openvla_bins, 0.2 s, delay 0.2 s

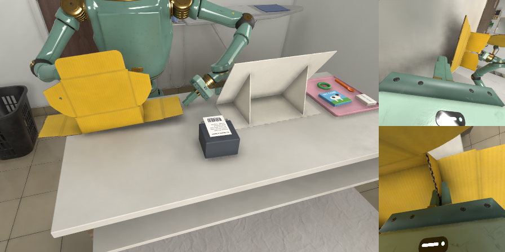R -432 -19 1001, 13 90 41, -98 18 -8, 2. L -16 -105 1098, -73 68 6, -57 -57 -59, 0. Base. Camera 1400, -1 -79 -62

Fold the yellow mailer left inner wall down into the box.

128 128 128 128 128 128 0 119 133 122 128 128 128 7 128 128 128
